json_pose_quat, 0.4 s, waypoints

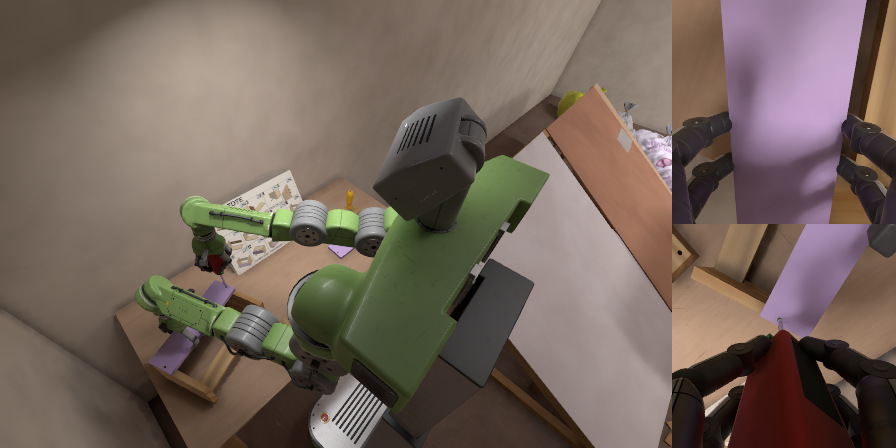R 600 160 292, 5 0 -100, 67 74 3, 19, tips 21 -16 144, 18 19 146, -18 16 145, -18 -16 145. L 553 346 155, 1 -2 -100, -95 -31 -1, 78, tips 19 49 147, 18 -45 146, -18 -45 146, -18 49 146. Base. Camera -69 385 1158, 42 -53 -74, -76 -65 3
{"right": {"position": [0.600, 0.160, 0.292], "rotation": [0.021, 0.360, 0.933, 0.010], "gripper": 0.019, "thumb": [0.021, -0.016, 0.144], "index": [0.018, 0.019, 0.146], "middle": [-0.018, 0.016, 0.145], "ring": [-0.018, -0.016, 0.145]}, "left": {"position": [0.553, 0.346, 0.155], "rotation": [0.004, 0.810, -0.586, 0.011], "gripper": 0.078, "thumb": [0.019, 0.049, 0.147], "index": [0.018, -0.045, 0.146], "middle": [-0.018, -0.045, 0.146], "ring": [-0.018, 0.049, 0.146]}, "base": [0.000, 0.000, 0.000]}

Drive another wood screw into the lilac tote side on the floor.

{"right": {"position": [0.602, 0.161, 0.291], "rotation": [0.016, 0.370, 0.929, 0.005], "gripper": 0.004, "thumb": [0.018, 0.018, 0.125], "index": [0.018, -0.031, 0.110], "middle": [-0.018, -0.030, 0.111], "ring": [-0.018, 0.031, 0.111]}, "left": {"position": [0.552, 0.345, 0.154], "rotation": [0.004, 0.812, -0.583, 0.011], "gripper": 0.063, "thumb": [0.019, 0.016, 0.142], "index": [0.017, 0.004, 0.129], "middle": [-0.019, 0.005, 0.130], "ring": [-0.019, -0.006, 0.130]}}
